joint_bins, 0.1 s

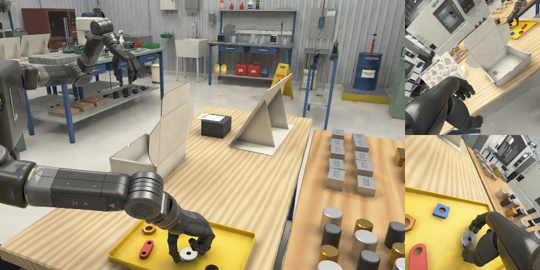R joints 63 74 -65 61 107 -51 -37, 505 -591 20, 0 0 -100, 97 24 0, 46, tips 15 16 124, 24 78 126, 6 76 125, -10 40 66, -21 39 60. L joints 80 45 -37 109 84 -99 14, 451 184 282, 0 0 -100, -75 66 0, 50, tips 14 -14 124, 21 -79 125, 4 -79 125, -12 -80 121, -27 -82 109. Torso joints 283. Base. Camera 347 -1157 538, 29 89 -36, 95 -31 1

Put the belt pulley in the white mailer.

128 128 128 128 128 128 128 101 128 128 128 128 127 128 128 127 128 128 128 128 128 128 128 128 128 128 128 128 128 128 133 128 128 128 128 128 128 128 128 128 128 128 128 128 128 128 128 128 128 128
